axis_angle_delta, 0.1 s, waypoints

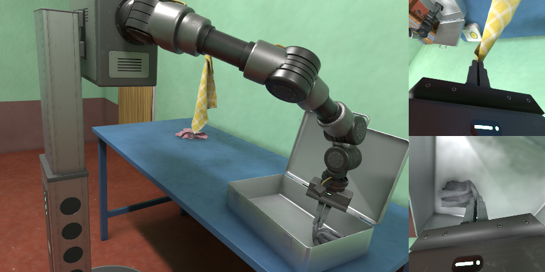R 470 -578 68, -4 12 -99, -41 90 13, 4. L 474 99 506, 46 -61 -65, 64 73 -24, 2. Base. Camera -268 -1038 541, 54 79 -29, 84 -54 8

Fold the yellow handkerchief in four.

right position: 0.6 -1.6 -0.2; rotation: 0.44 0.15 -0.89 6.4; gripper: 0.0
left position: 0.1 0.0 -0.1; gripper: 0.5
base: 0.0 0.0 0.0
